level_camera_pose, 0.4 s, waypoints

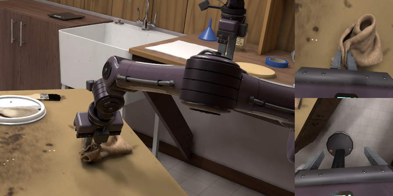R 258 327 1280, 0 100 0, 38 0 92, 110. L -89 545 1094, -19 87 47, 93 0 38, 13. Camera 1492, 4 34 94, 99 -11 0
R564582570500600500538500592110 L478636524481587547593500538013

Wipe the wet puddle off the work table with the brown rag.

L479637531481586546592500538007
